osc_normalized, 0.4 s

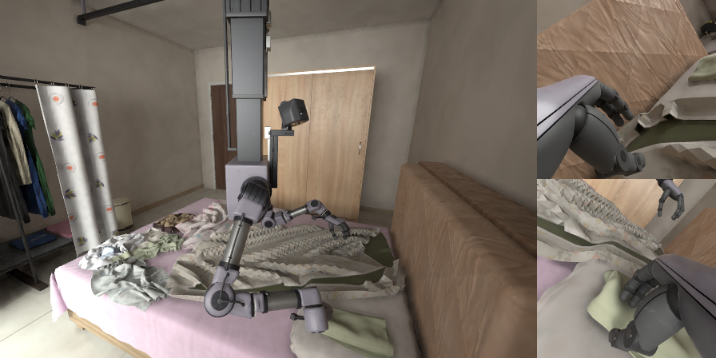R 299 -263 586, 8 23 -97, 33 91 24, 39, tips 15 20 124, 23 73 125, 5 73 125, -13 74 122, -34 75 110. L 496 189 723, 30 -31 -90, -63 64 -43, 46, tips 14 -16 124, 23 -77 125, 5 -77 125, -13 -77 122, -34 -78 110. Base. Camera 132 -1010 1380, -5 97 -25, 100 5 1

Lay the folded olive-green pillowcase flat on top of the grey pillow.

[-0.007, 0.082, -0.116, 0.146, -0.049, 0.000, 0.23, 0.001, 0.005, 0.000, 0.000, 0.000, 0.000, 0.000, 0.000, 0.000, 0.000, -0.005, 0.000, 0.002, -0.008, 0.000, 0.000, 0.000, 0.000, 0.000, 0.000, 0.000, 0.04, 0.000, 0.000, 0.000, 0.000, 0.000, 0.000, 0.000, 0.000, 0.000, 0.000, 0.000, 0.000, 0.000, 0.000, 0.000, 0.000, 0.000, 0.000]
